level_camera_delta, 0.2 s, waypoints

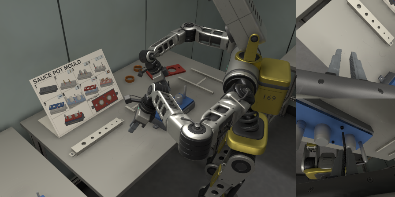R 103 794 1148, 50 87 1, -1 -1 100, 5. L -60 761 825, -47 88 7, 14 0 99, 20. Base. Camera 944, 0 60 80, 100 -1 0

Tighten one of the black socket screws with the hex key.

R501506500499495499495 L500500500 B500500500
